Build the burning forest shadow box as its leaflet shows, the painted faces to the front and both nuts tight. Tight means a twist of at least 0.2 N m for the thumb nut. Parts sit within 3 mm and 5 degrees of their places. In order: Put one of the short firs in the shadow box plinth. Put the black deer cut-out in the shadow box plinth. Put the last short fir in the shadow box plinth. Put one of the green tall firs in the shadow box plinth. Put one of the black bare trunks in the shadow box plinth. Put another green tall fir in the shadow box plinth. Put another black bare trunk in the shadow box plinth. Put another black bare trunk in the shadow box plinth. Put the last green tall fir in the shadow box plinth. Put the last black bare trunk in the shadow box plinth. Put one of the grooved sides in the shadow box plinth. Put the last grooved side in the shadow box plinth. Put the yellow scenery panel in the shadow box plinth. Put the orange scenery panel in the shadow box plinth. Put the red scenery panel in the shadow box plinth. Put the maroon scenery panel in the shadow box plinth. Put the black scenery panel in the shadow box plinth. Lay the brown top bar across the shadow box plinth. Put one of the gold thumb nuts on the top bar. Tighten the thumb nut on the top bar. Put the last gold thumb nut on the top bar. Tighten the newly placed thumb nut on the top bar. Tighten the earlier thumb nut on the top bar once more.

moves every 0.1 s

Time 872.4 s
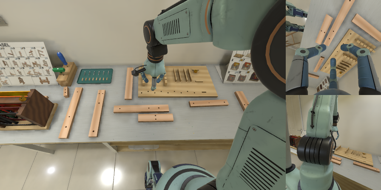C557 R513616342500600500501500600045t500470646i526515646m473515646e542513271

B503465500
B502467500
B502467500
B502469499
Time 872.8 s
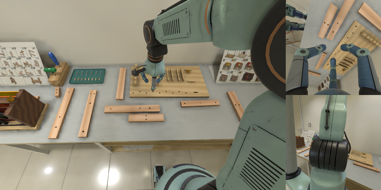C557 R513616342500600500501500600045t500470646i526515646m473515646e542513271

B503470499
B503471500
B502472500
B502474500
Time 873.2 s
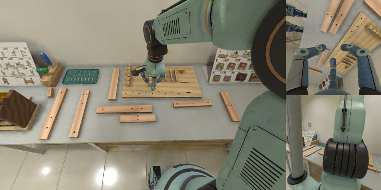C557 R513616342500600500501500600045t500470646i526515646m473515646e540513271

B502476500
B502477500
B501478500
B501479500
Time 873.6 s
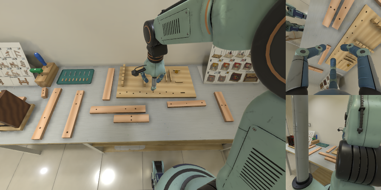C557 R513616342500600500501500600045t500470646i526515646m473515646e540513271

B502481500
B502483500
B501485500
B501487500
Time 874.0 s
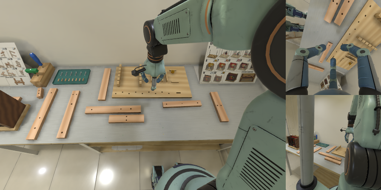C557 R513616342500600500501500600045t500470646i526515646m473515646e541513271

B501488500
B501490500
B500492500
B500493500
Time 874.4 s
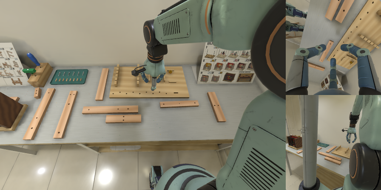C557 R513616342500600500501500600045t500470646i526515646m473515646e541513271

B500495500
hold
B500499500
R499500500
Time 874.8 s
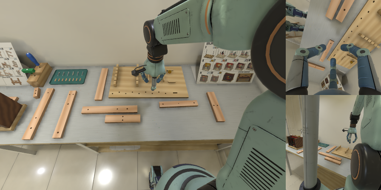C557 R513616342500600500501500600045t500470646i526515646m473515646e542513271

hold
hold
hold
hold
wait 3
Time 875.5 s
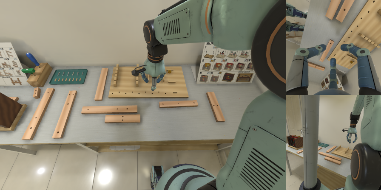C557 R513616342500600500501500600045t500470646i526515646m473515646e542513271

hold
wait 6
R503503504
R507506509
R510509515501500500500
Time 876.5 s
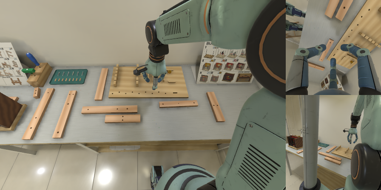C557 R514618344500600500501500600045t500470646i526515646m473515646e542514273

R513511521
R517515528501500500500
R520518534502500500500
R521522538503500500500t500503499i496497499m505498499
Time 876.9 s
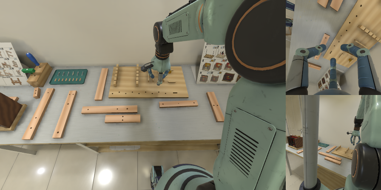C557 R522625358500600502501498600045t500470646i526515646m474515646e542519282

R522525539t500499500i501500500m500501500
R521525538502500500500t500503499i496498499m504498499
R521524538503500500500t500499501i501501501m499501501
R523524539
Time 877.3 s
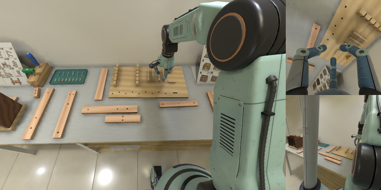C557 R531634372499600504501496600040t500471646i524514646m476514646e544529295

R524523539503500500500i501500501m499500501
R524523538m499500500
R523524537503500499500t500501500
R521524537503500499500
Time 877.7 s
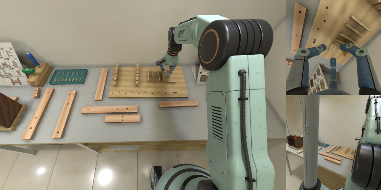C557 R542646391500600507501493600042t500470647i525514647m475514647e548542308

R521524537503500500500
R521524536503500500500i500501500
R521526535
R517530533502500500500
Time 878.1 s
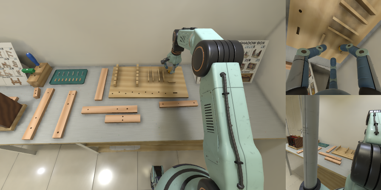C557 R551655405500600509501491600042t500471647i525515647m474514646e552560318

R513532530
R508530524
R504525518
R501519512
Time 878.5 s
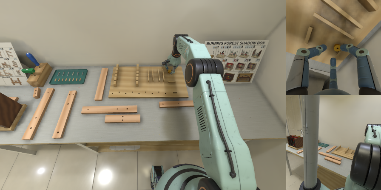C557 R555669416500600509501491600042t500471647i525515647m474514646e554582325

R500513508
R500506504
R500502501
hold
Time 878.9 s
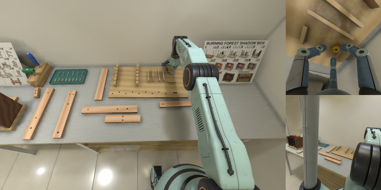C557 R555671417500599510501490599042t500471647i525515647m474514646e554588326

hold
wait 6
R499501500
R498503500500500499500
R498504500
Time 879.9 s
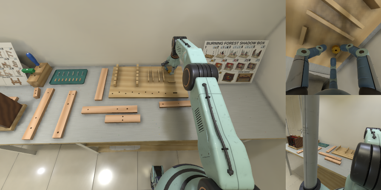C557 R554672417500599510501490599042t500471647i525515647m474514646e553589326

R499505499
R500505499
R500505500
R501506500
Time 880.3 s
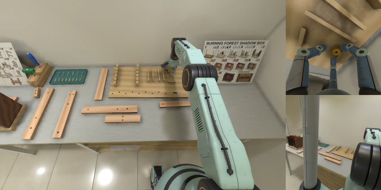C557 R554674417501599510501490599042t500471647i525515647m474514646e553589326

R501506500
R501504500
R501502500
R500501500
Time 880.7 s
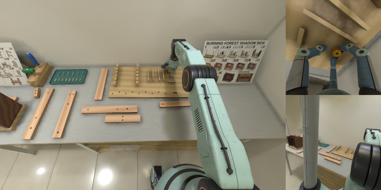C557 R555676417501599510501490599042t500471647i525515647m474514646e554591326

hold
hold
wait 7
R500502501
hold
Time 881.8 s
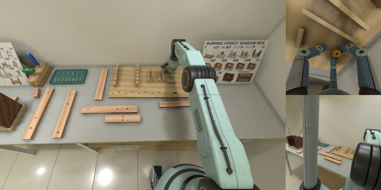C557 R555676417501599510501490599042t500471647i525515647m474514646e553592326

R499503500
R499502500
hold
hold
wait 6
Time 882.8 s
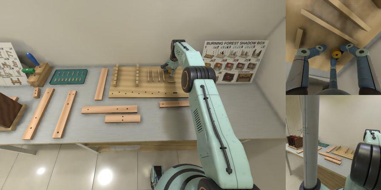C557 R554677417501599510501490599042t500471647i525515647m474514646e553592326

R500500501t500505500i496497500m504498500
R500500502
Rt500505500i496497500m504498500
Rt500505500i495497500m504498500
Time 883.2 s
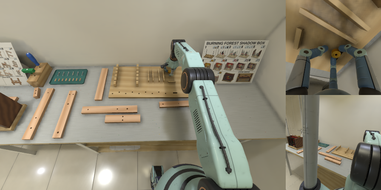C557 R554677418501599510501490599033t500476647i521512647m478512646e553594326

Rt500505500i495497500m504498500
Rt500505500i495497500m504498500
Rt500505500i498499500m501500500
Rt500505500i500500499
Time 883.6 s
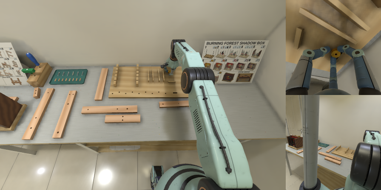C557 R554677418501599510501490599025t500483647i519510647m480511647e553594327

Rt500505500
Rt500505500
Rt500505500i499500500
Rt500505500
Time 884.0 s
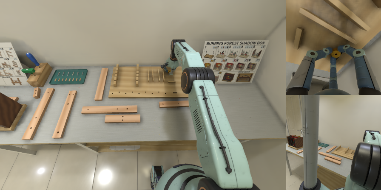C557 R554677418501599510501490599022t500489647i519511647m480512647e553594327

Rt500505500i499500500
Rt500501499m502499499
Rt500503498i494497498m506496498
Rt500505496i490494495m510494495
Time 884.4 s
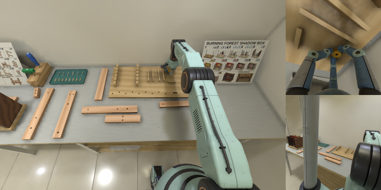C557 R554677418501599510501490599019t500491646i518510647m481511647e553594326

Rt500505497m509495496
Ri491496496
Rm509497497
hold
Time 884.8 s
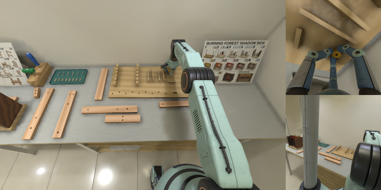C557 R554677418501599510501490599017t500492645i518509646m481510646e553594327

R500499500
R500498499
R500496498
R500494498
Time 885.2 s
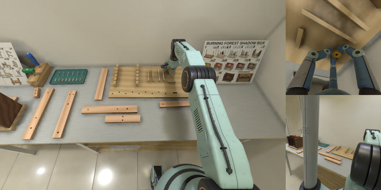C557 R554676417501599510501490599017t500492645i518509646m481510646e553592326

R500493496
R500493493
R500493492
R500495492
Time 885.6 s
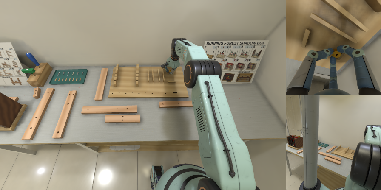C557 R554673414501599510501490599017t500492645i518509646m481510646e553584326

R500497495
hold
hold
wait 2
Ri491498496
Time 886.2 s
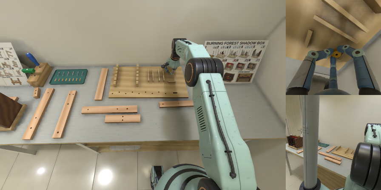C557 R554672413501599510501490599017t500492645i518509646m481510646e553581325

hold
hold
Rt500503499m510497496
hold
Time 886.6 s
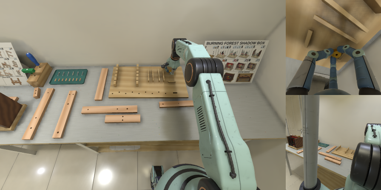C557 R554672413501599510501490599017t500492645i518510646m481510646e553581325

hold
hold
hold
hold
R500500498
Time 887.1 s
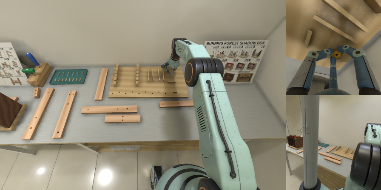C557 R554672413501599510501490599017t500492646i518510646m481510646e553581325

R500501495
R500501494
R501501494
R501500495
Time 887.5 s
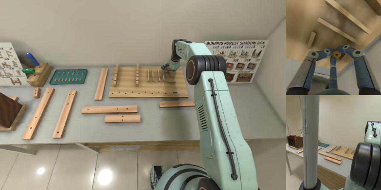C557 R554673411501599510501490599017t500492646i518510646m481510646e553577324

R501501495i490497496
R501501495m511498496
R501502495
R501502495i491497497
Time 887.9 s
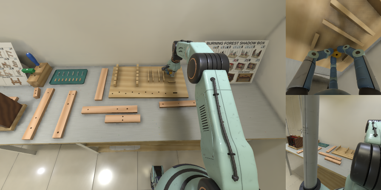C557 R555674409501599510501490599017t500492646i518510646m482511646e554575324

R501503495m510497496
R500502495t500502499
R500503495i489497496
R499504496
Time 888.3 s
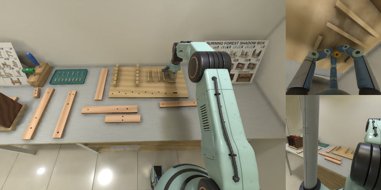C557 R555675407501599510501490599017t500492646i518510646m482511646e554573323

R499504498i490497496
R499503499
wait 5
Ri490498496
hold
hold
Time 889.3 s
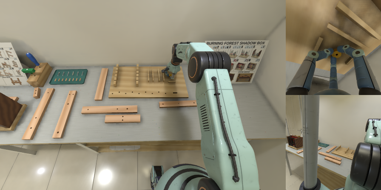C557 R555676406501599510501490599017t500492646i518510646m482511646e554573323

R500501500
hold
R500501500
R500501500
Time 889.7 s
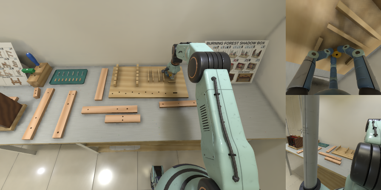C557 R555677406501599510501490599017t500492646i518510646m482511646e554573323

hold
hold
hold
Rt500501500i494499498m506498498
Rt500501500i499500500m501500500
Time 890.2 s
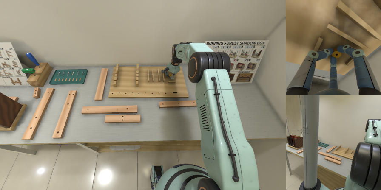C557 R555677406501599510501490599018t500491646i518510646m481511647e554573323

Rt500498500i502501500m498501500
Rt500496500i503502500m497502500
Rt500485500i508505500m492505500
Rt500483501i510506500m490506500
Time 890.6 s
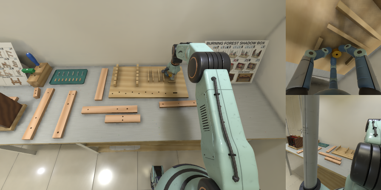C557 R555677406501599510501490599032t500482646i523513647m476514647e554573323

Rt500486500i505503500m495503500
Rt500493500i499500500m501499500
hold
Rm503498500
